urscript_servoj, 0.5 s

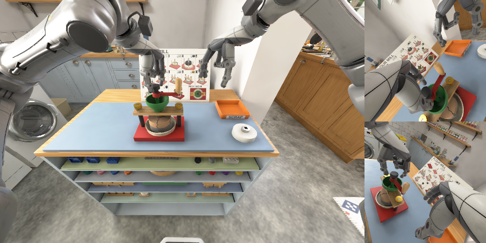R joints 87 59 -38 101 -87 88 -146, 540 -93 243, -5 13 -99, 84 54 3, 76, tips 11 7 134, 25 100 136, 6 97 136, -11 43 71. L joints 88 58 -41 130 84 -97 67, 534 95 220, 1 0 -100, -93 38 -1, 26, tips 14 -21 134, 16 -80 135, 7 -47 80, -11 -44 71. Torso joints 556. Camera 140 1 385, 77 1 -63, 2 -100 0
servoj([1.5221, 1.0344, -0.6647, 1.7570, -1.5259, 1.5281, -2.5566]) # right
rq_move(68) # right
set_thumb([0.011, 0.007, 0.134]) # right
set_index([0.025, 0.100, 0.136]) # right
set_middle([0.006, 0.097, 0.136]) # right
set_ring([-0.011, 0.043, 0.071]) # right
servoj([1.5319, 1.0060, -0.7077, 2.2609, 1.4697, -1.7006, 1.1734]) # left
rq_move(192) # left
set_thumb([0.014, -0.021, 0.134]) # left
set_index([0.016, -0.080, 0.135]) # left
set_middle([0.007, -0.047, 0.080]) # left
set_ring([-0.011, -0.044, 0.071]) # left
set_torso([0.556])

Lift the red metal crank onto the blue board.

servoj([1.3871, 1.0402, -0.5850, 1.7752, -1.4794, 1.3669, -2.3763]) # right
rq_move(128) # right
set_thumb([0.013, 0.017, 0.134]) # right
set_index([0.025, 0.085, 0.136]) # right
set_middle([0.006, 0.084, 0.136]) # right
servoj([1.4631, 1.0216, -0.6235, 2.2191, 1.5594, -1.5887, 0.8650]) # left
set_thumb([0.013, -0.021, 0.134]) # left
